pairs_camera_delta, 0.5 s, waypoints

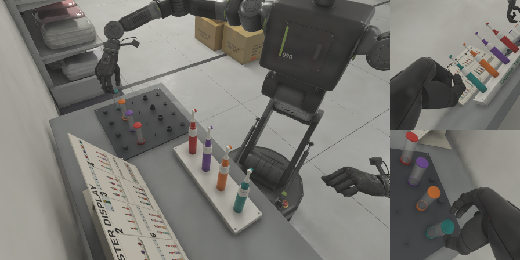R -340 -180 1034, -2 70 72, -29 68 -67, 39, tips 15 20 124, 24 73 125, 7 73 125, -10 40 66, -21 39 60. L 374 172 712, -80 49 35, 60 65 46, 0, tips 35 -65 102, 21 -42 64, 6 -40 64, -10 -38 59, -22 -37 55. Base. Camera 741, 2 -70 -72

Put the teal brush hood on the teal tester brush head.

R: position x=-3 y=+33 z=+35 grip=+1 thumb thumb_x=+0 thumb_y=+0 thumb_z=+0 index index_x=+0 index_y=-1 index_z=+0 middle middle_x=+0 middle_y=+0 middle_z=+0 ring ring_x=+0 ring_y=+1 ring_z=-1 little little_x=+0 little_y=+0 little_z=-1 | L: position x=+0 y=+0 z=+0 thumb thumb_x=+0 thumb_y=+0 thumb_z=-1 middle middle_x=+0 middle_y=+0 middle_z=+0 ring ring_x=+0 ring_y=+0 ring_z=+0 little little_x=+0 little_y=+0 little_z=+0 | base forward=+0 left=+0 turn_left=+0.0
